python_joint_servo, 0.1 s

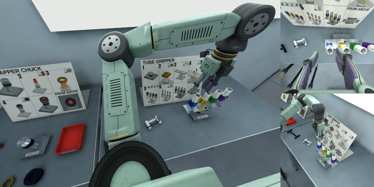R joints -5 116 70 104 59 101 -107, 472 -350 241, 0 0 -100, 0 -100 0, 53. Torso joints 614. Base. Head -12 48. Camera 233 -17 542, 65 -14 -74, -21 -98 0
arm.servo_j([-0.080, 2.025, 1.225, 1.815, 1.034, 1.765, -1.870])
arm.gripper.move(0.053)
torso.move(0.614)
base.move(0.000, 0.000, 0.000)
head.move(-0.211, 0.837)

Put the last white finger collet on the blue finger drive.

arm.servo_j([-0.172, 2.017, 1.166, 1.889, 1.015, 1.779, -1.870])
arm.gripper.move(0.088)
head.move(-0.212, 0.836)
